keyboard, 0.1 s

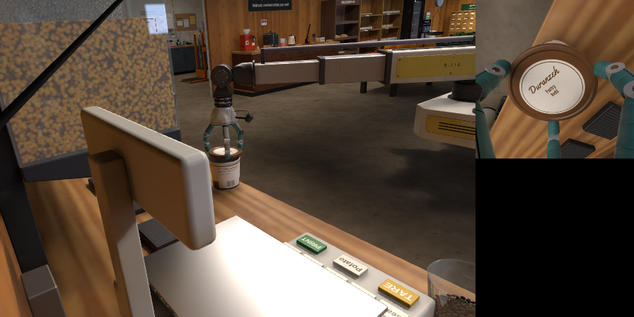R -69 393 1118, -5 100 -4, -78 -6 -63, 110, tips 0 -67 147, 53 29 147, -54 29 147. Camera 526, -2 36 93, 100 6 0

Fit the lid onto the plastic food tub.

> a1 f3 x15 index 1 0 0
